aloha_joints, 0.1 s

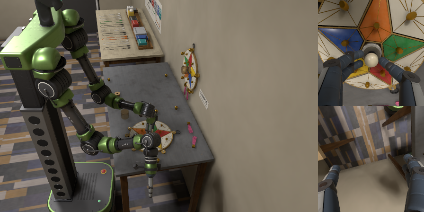R joints 20 17 102 -38 -101 -123, 520 -451 972, 0 0 -100, 0 100 0, 126, tips 0 -75 146, 12 74 147, -12 74 147. L joints -31 19 81 -39 -102 -90, 535 19 862, -1 -2 -100, 40 92 -2, 31, tips 0 25 145, 12 -23 147, -12 -23 147. Torso joints 668. Base. Camera 487 -1216 2110, 6 76 -64, 100 -4 4
[-0.548, 0.325, 1.416, -0.685, -1.788, -1.565, 0.24, 0.000, 0.025, 0.145, 0.012, -0.023, 0.147, -0.012, -0.023, 0.147, 0.346, 0.305, 1.773, -0.664, -1.757, -2.150, 1.00, 0.000, -0.075, 0.146, 0.012, 0.074, 0.147, -0.012, 0.074, 0.147, 0.668, 0.000, 0.000, 0.000]

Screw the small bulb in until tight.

[-0.548, 0.324, 1.418, -0.685, -1.788, -1.567, 0.17, 0.000, 0.021, 0.145, 0.012, -0.017, 0.147, -0.012, -0.018, 0.147, 0.346, 0.305, 1.773, -0.664, -1.758, -2.150, 1.00, 0.000, -0.075, 0.146, 0.012, 0.074, 0.147, -0.012, 0.074, 0.147, 0.668, 0.000, 0.000, 0.000]
